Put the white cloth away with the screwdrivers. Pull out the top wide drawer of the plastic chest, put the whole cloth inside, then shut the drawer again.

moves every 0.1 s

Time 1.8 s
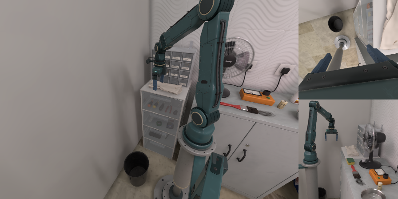C535 R515589416500600500542500591110

R500500500500500500497
R500503501502500499500
R500506502505500498489
R499514504510500495500
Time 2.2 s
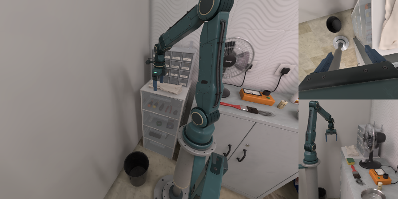C535 R515591417502600505542495591099

R499521507516500493490
R500529508521500490500
R501532510526500488490
R500533511528500487500
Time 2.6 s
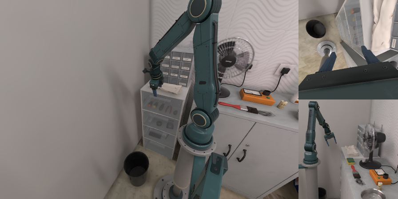C535 R515603421517592536539461584079

R500533511528500487490
R500531510526500488500
R500528509524500489500
R499526508523500489490
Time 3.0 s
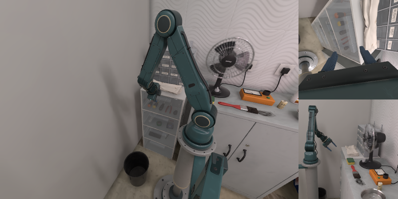C535 R515616425530569565529428563060

R499524508521500490500
R499523507519500491500
R500523507519499492491
R500523508519500492500
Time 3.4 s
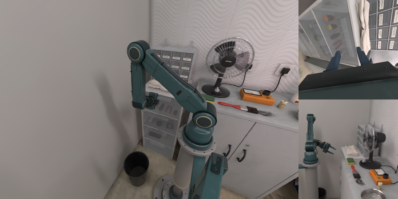C535 R515626428537544582518410540050

R500524508518500491500
R501523511517500492495
R505520518514500493500
R508515522510500495500
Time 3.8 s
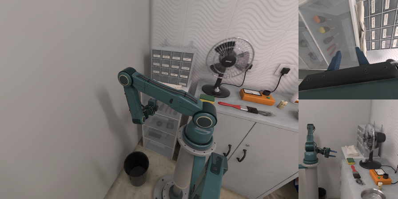C535 R516634434541520589508402519045

R509509521
R506504514
R503501507
R501500502501500500500
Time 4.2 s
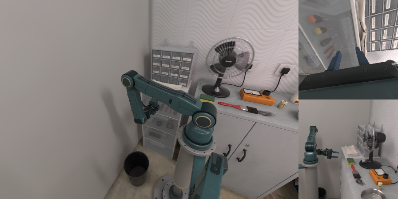C535 R518636439541518589507402516045

R500500500
R499500499500500500500
hold
R500500501
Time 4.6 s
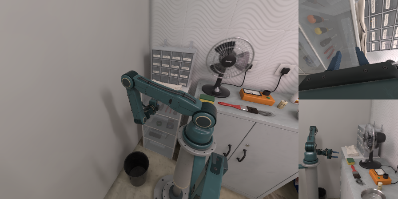C535 R518636439541517589507401516045

R503500505
R505499510
R506498514
R508498517
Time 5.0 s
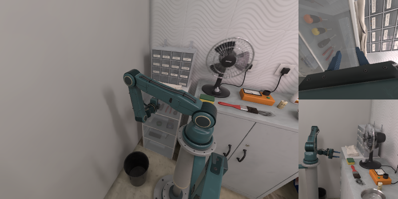C535 R520636443541517589507401516045

R508499517
R507500514
R505500511
R503500508
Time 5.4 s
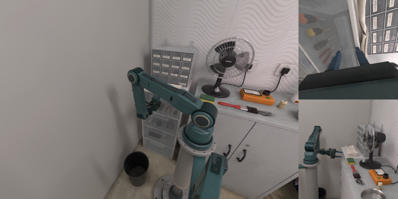C535 R523635449541517589507402516045

R502500504
hold
R500500500
R500500500500500500460
R500500500500500500460
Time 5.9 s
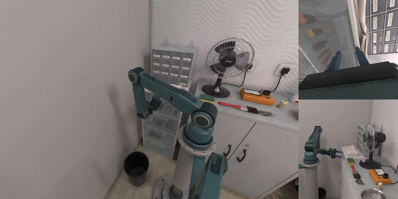C535 R523635450541517589507402516045

R500500500500500500460
hold
R500501500500500500473
hold
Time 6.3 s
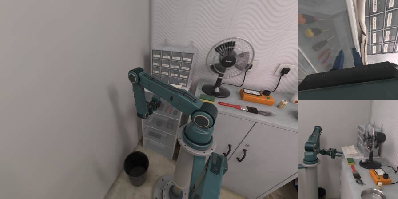C534 R523635450541516590507401515026

R500501499
R498501496
R496501492
R492501483
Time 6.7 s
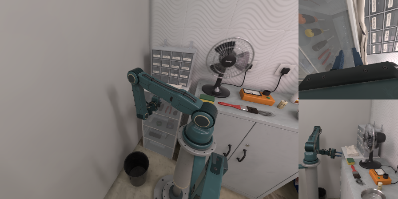C535 R522635448541516590507401515026

R488501475
R483501465
R480501458
R478501453
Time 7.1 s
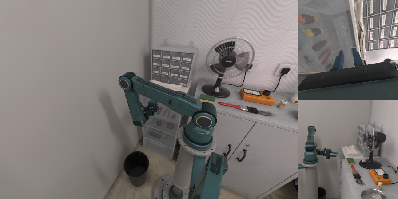C535 R515635433542516590507401515026

R477501451
R477501451
R477501451
R478501453
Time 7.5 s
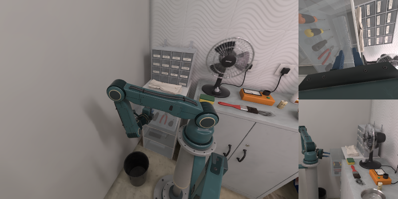C535 R506635413542516589507401514026

R478501455
R482501461
R485501468
R490501479498499501500
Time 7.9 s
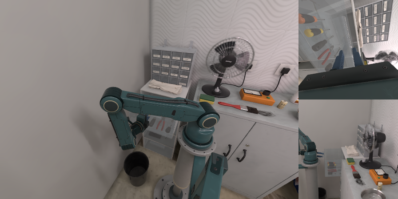C535 R499635397542515589506401514026

R493501487
R496501493
R498501497
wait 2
R500501500498499501519
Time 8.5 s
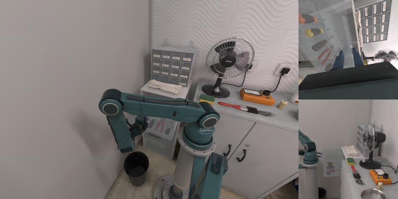C535 R498635395542515589506401514026

hold
hold
hold
hold
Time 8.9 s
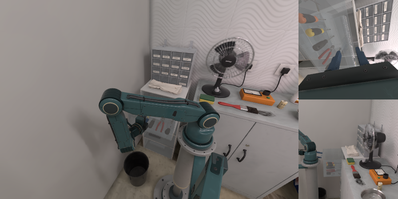C535 R498635395541517589507401515045

hold
R498500498
R495500492
R494496488500500501500
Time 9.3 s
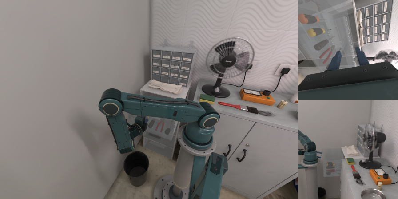C535 R497635393541517589507402516045

R495488488500501502500
R496475491500503504500
R498459496499505507500
R501451503499507511503
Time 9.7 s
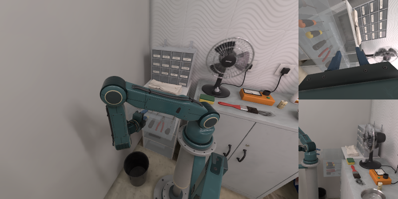C534 R496623390544522587516403516045

R506454512499509513500
R511466522499511516509
R516480535499514520500
R520488544499516523508
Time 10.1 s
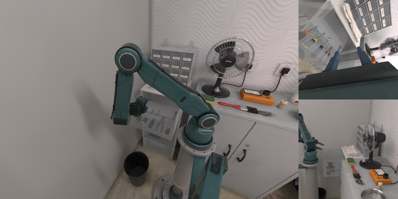C535 R501610401551536578543411513062

R522492547498516525500
R522492548498516525507
R522493549498516525500
R522494549498516525509
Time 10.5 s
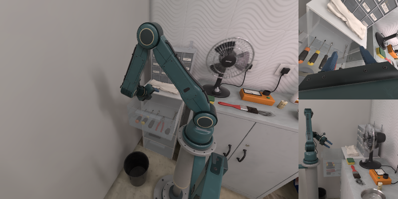C535 R510607421551557564573432502078

R523495550498516526500
R522495550499516525511
R523496552498517525500
R523498551498516525510
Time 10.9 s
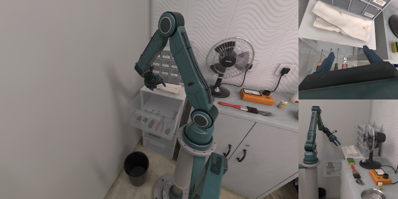C535 R519606442541576551591462483098

R524498552498516525500
R522498549499515524508
R520498545499514522500
R516499536499511518503
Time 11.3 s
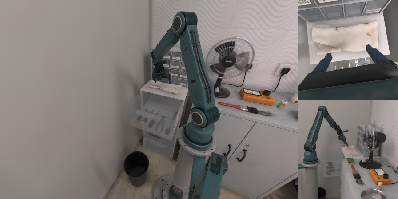C535 R528605462524588542593492463110

R511500524499507512500
R506500514499504507500
R502500506
hold
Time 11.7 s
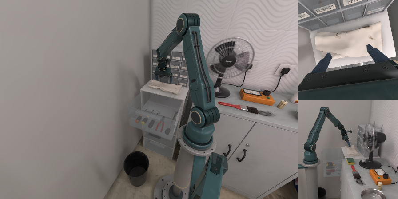C535 R531605467518590540591500458110

R500500500
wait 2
R501504503499500501500
R503509508496500502500
R506517516492500503500
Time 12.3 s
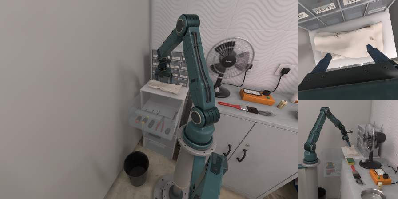C534 R531606469517591538591500459110

R508524522489500505500
R507528519491500504500
R505527512494500503500
R501522505
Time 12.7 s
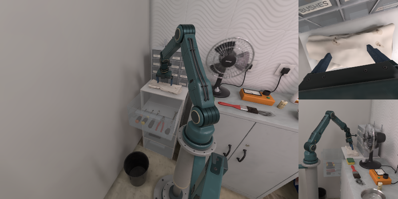C535 R534617476512596526591500459110

R501517502
R500512500
R500509500
R500505500
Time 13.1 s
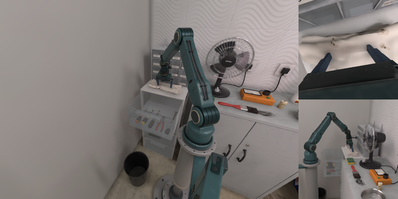C534 R534622477511596525591500459110

hold
hold
R500503499500500500493
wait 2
R500503500499500500504
R500503500499500500504
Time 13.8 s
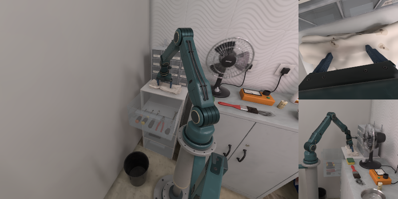C534 R534622477511596526591500458103

R500503500500500500504
R500503499500500500500
R500503499500500500504
hold
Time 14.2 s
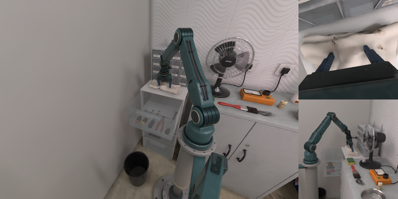C534 R534622477511596526591500458092

R500503499499500500504
hold
R500503499500500500504
hold
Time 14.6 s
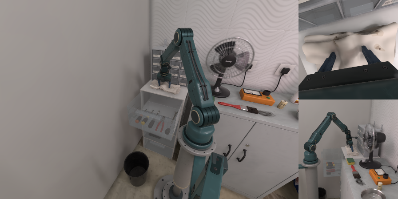C534 R534622477511596525591500458081

R500503500500500500504
hold
R501503499499500500504
hold
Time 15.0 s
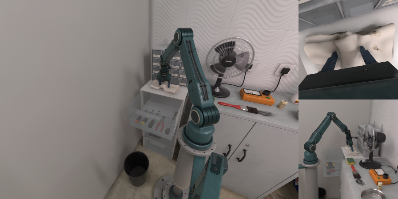C534 R534622477511596525591500458070

R500503499500500500504
hold
R500503499499500500504
R500503499499500500500
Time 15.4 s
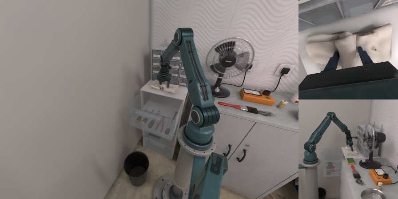C534 R534622477511596525591500458059

R500503499500500500504
hold
R500503500499500500504
hold
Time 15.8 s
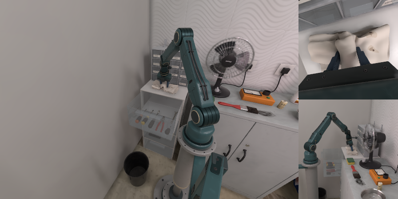C534 R534622477511596525591500458048

R501503499500500500504
hold
R500503499500500499504
hold
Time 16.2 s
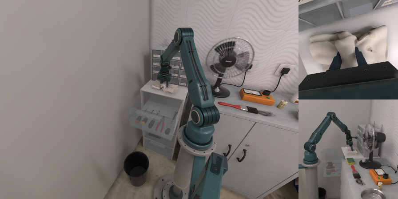C534 R534622477511596526591500458039

R500504499499500500504
hold
R501503499499500500504
hold
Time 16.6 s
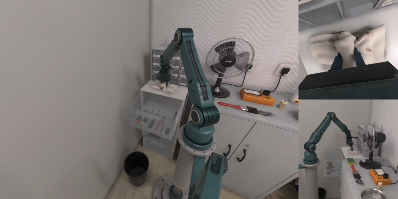C534 R534622477511596525591500458032

R500504499500500500504
hold
R500504499499500500504
R500501499
